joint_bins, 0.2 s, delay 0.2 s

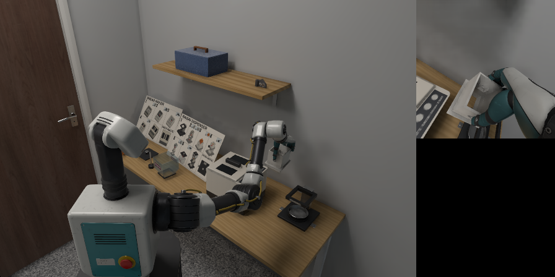R joints 57 41 72 16 -87 23, 573 -601 1080, 13 -1 -99, 75 -66 11, 79, tips 15 -1 125, 21 93 126, 4 93 125, -12 94 122, -28 89 109. Torso joints 318. Base. Camera -623 -268 1804, 88 1 -48, 1 -100 0

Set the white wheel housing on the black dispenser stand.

118 144 124 143 131 125 170 128 128 128 128 128 128 128 128 128 128 128 128 128 128 128 128 128 128 128
